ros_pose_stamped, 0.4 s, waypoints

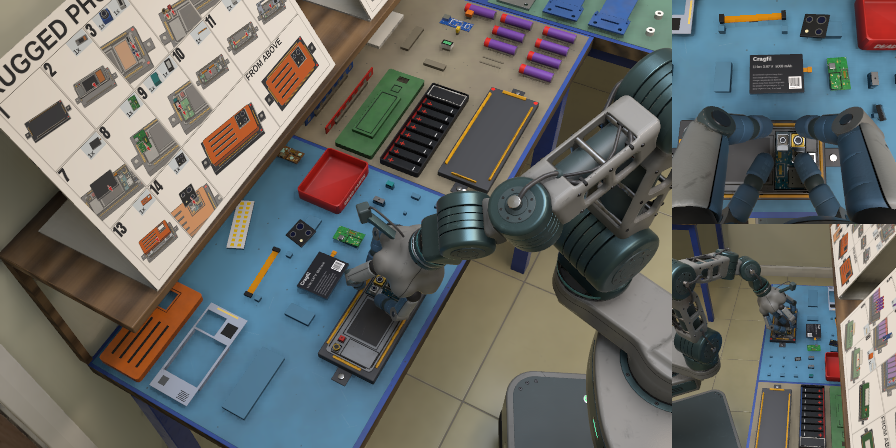R 508 -64 55, 45 -21 -87, -85 -39 -35, 38, tips 0 -29 157, 29 0 158, 0 28 157, -29 0 158. Base. Camera 434 551 1061, 12 -58 -81, -99 -10 -8
pose: {position: {x: 0.5084, y: -0.0637, z: 0.0552}, orientation: {x: -0.793, y: 0.552, z: -0.255, w: 0.044}}
gripper: {position: 0.0383}
thumb: {thumb_x: 0.0000, thumb_y: -0.0288, thumb_z: 0.1571}
index: {index_x: 0.0288, index_y: 0.0000, index_z: 0.1576}
middle: {middle_x: 0.0000, middle_y: 0.0285, middle_z: 0.1571}
ring: {ring_x: -0.0290, ring_y: 0.0000, ring_z: 0.1576}
base: {forward: 0.0000, left: 0.0000, turn_left: 0.000}

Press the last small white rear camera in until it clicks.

pose: {position: {x: 0.5089, y: -0.0636, z: 0.0517}, orientation: {x: -0.788, y: 0.558, z: -0.256, w: 0.045}}
gripper: {position: 0.0390}
thumb: {thumb_x: 0.0000, thumb_y: -0.0289, thumb_z: 0.1571}
index: {index_x: 0.0286, index_y: 0.0000, index_z: 0.1580}
middle: {middle_x: 0.0000, middle_y: 0.0293, middle_z: 0.1573}
ring: {ring_x: -0.0291, ring_y: 0.0000, ring_z: 0.1573}
